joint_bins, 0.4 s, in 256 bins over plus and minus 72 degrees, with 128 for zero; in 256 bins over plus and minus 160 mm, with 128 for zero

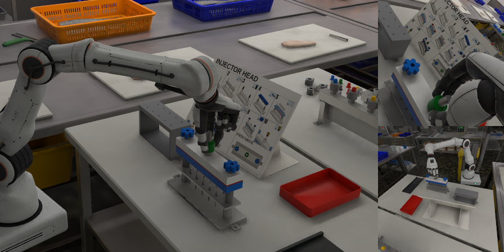R joints 58 18 76 9 95 -111, 478 -408 1055, 2 0 -100, 94 33 1, 25, tips 21 42 176, 33 87 177, 9 89 177, -14 61 80, -31 59 72. Torso joints 383. Base. Camera -518 -1332 1811, 62 63 -46, 72 -69 4

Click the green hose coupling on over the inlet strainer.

128 128 126 127 130 128 18 128 128 128 128 128 128 128 128 128 128 128 128 128 128 128 128 128 128 128
